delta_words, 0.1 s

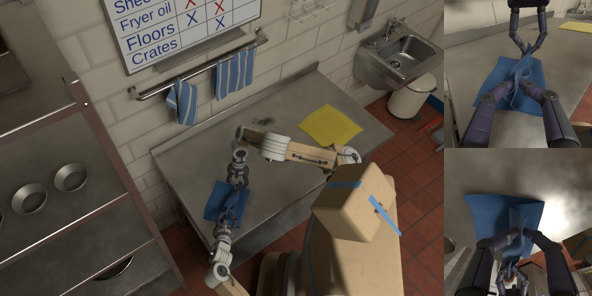R 22 1350 705, -5 97 -24, 98 0 -22, 2, tips 0 -6 146, 0 13 146. L -21 1348 578, 10 41 91, 99 1 -12, 0, tips 0 7 147, 0 -9 149. Camera 2299, -3 83 56, 100 3 0

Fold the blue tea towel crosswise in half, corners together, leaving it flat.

R left 3 down 2 away 1 tipaway 0 close 2t500512495i500484493 L left 3 down 2 tipaway 0t500469480i500544468
